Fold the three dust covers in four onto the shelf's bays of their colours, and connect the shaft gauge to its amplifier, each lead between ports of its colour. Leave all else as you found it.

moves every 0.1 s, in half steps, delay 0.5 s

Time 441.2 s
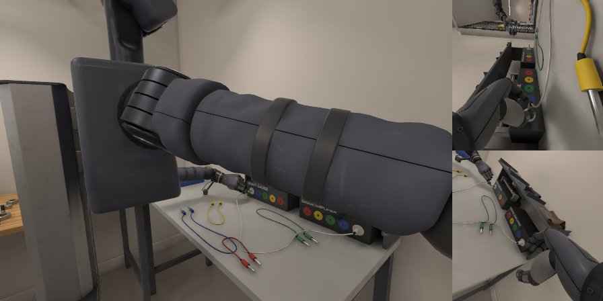C509 R599574380504596526513474596053t515512624i521581626m504581625r488582622l473584609e547519285 L523600517575561527446531578001t515464623i516441625m507455563r490457555l478458550e413563480

L506498505
L506500505
L506500505
L507500507t502485495i503515494
R500500500 L510500510t502482493i503519492
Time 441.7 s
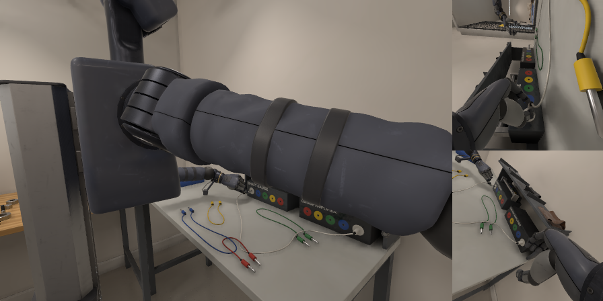C509 R599573380504596526513474596053t515512624i521581626m504581625r488582622l473584609e547519285 L523600517575561527446531578001t515464623i516441625m507455563r490457555l478458550e413563480

L513500510t502479492i504522491
L513502510t502475490i505525489
L510502510t502472487i505527486
L510500510t503470485i506530484
L514500511i506531484
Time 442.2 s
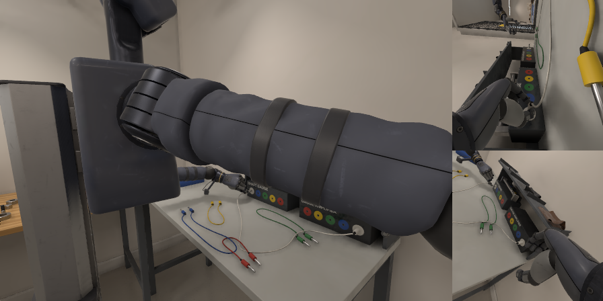C509 R598573380504596526513474596053t515512624i521581626m504581625r488582622l473584609e547519285 L524600518575561527446531578001t516464623i516441625m507455563r490457555l478458550e415562481

L514502511t502471486
L516502512
L516502512
L516500512
L514500511
